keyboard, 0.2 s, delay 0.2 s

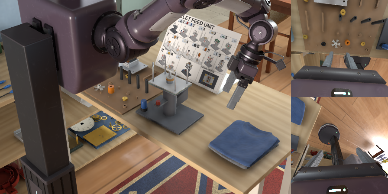R 233 705 1070, -38 92 -13, -6 -16 -98, 110. L -222 977 1808, 0 100 0, 71 0 -71, 40. Base. Camera 1914, -1 55 84, 100 1 0

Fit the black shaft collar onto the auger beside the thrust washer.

L> a18 f18 w13 q8
